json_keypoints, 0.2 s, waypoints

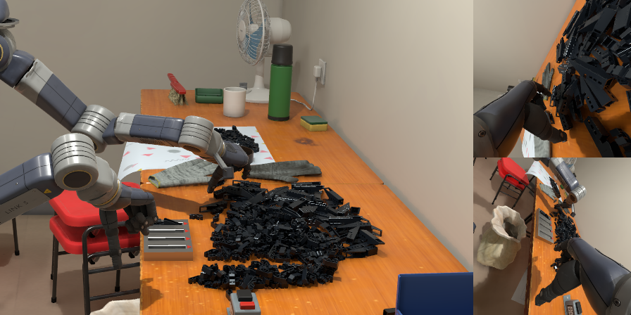R 405 -320 843, 26 3 -97, 41 90 14, 72, tips 15 -12 123, 16 105 124, 6 43 74, -9 40 67, -21 39 59. L 635 194 789, -6 53 -85, -88 -43 -21, 59, tips 15 3 124, 15 -96 126, 7 -44 75, -10 -40 66, -21 -39 59. Base. Camera 413 -1566 1377, 13 95 -28, 99 -12 4
{"right": {"points": [373.6, -323.7, 959.2, 386.0, -361.3, 837.0, 423.3, -278.5, 849.7], "thumb": [15.1, -12.3, 123.0], "index": [15.5, 105.5, 123.8], "middle": [5.9, 43.2, 74.1], "ring": [-9.4, 40.1, 66.6], "little": [-21.0, 39.4, 59.3]}, "left": {"points": [641.6, 130.8, 890.8, 600.1, 177.5, 781.1, 669.1, 211.4, 797.6], "thumb": [14.6, 3.4, 124.5], "index": [15.1, -96.4, 125.5], "middle": [6.6, -43.9, 74.5], "ring": [-10.1, -40.1, 66.0], "little": [-21.3, -39.1, 59.3]}, "base": [0.0, 0.0, 0.000]}

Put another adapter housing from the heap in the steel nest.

{"right": {"points": [373.6, -323.4, 959.2, 386.0, -361.3, 837.1, 423.3, -278.2, 849.7], "thumb": [14.9, -11.9, 123.1], "index": [15.7, 105.6, 124.2], "middle": [5.9, 43.2, 74.0], "ring": [-9.5, 40.2, 66.6], "little": [-20.9, 39.5, 59.3]}, "left": {"points": [640.9, 131.3, 879.3, 599.5, 178.0, 769.5, 668.4, 211.9, 786.0], "thumb": [14.6, 3.3, 124.5], "index": [15.1, -96.6, 125.5], "middle": [6.5, -43.5, 74.2], "ring": [-10.2, -40.4, 65.4], "little": [-20.9, -39.0, 59.3]}, "base": [-0.2, -0.1, 0.000]}
